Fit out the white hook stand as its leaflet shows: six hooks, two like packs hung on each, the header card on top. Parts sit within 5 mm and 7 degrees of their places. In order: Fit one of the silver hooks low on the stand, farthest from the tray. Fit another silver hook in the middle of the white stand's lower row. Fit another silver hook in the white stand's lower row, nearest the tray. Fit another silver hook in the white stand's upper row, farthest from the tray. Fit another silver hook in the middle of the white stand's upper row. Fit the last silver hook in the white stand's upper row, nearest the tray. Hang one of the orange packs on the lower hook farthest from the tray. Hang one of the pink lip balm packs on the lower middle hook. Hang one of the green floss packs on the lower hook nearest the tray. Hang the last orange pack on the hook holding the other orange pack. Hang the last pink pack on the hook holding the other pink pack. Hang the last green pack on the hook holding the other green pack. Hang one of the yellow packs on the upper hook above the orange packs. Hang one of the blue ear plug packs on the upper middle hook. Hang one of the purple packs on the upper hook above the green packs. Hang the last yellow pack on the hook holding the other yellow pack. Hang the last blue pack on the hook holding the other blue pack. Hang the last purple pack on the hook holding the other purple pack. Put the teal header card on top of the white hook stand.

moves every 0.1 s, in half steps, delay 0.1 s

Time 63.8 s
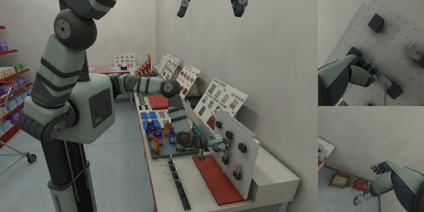C522 R527493344500600500596500472081t513490603i518589604m503589605r489590602e454500367 L585635440569571513430570487005t513470604i520453605m505453605r491464548e516562450

L462484494497500517500r500501503
L448486491495500525500r500501504
L434498483494500531500i500499501r500501504e495450501
L422516476494500534500e483456477
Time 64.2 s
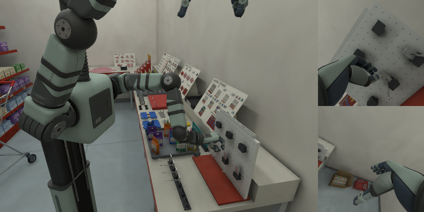C522 R527493344500600500596500472081t513490603i518589604m503589605r489590602e454500367 L575633438556582510419557485006t513470604i520452605m505451605r491466553e515552452

L414528474495500532500t500501501i500499500r500500502e479468465
L412532473495500529500e484482472
L410532472495500529500e492492486
L410532472496500528500
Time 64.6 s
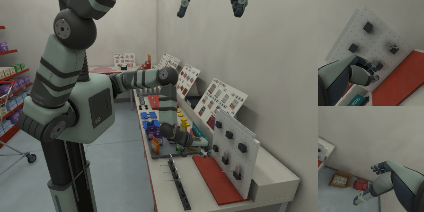C522 R527494343500600500596500472081t513490603i518589604m503589605r489590602e454500367 L556640431537593507409537483008t513471605i520451605m505451605r491466555e512547446

L411532474495500525500e487502474
L411532474496500523500e480500463
L415532475497500521500
L423534477497500517500
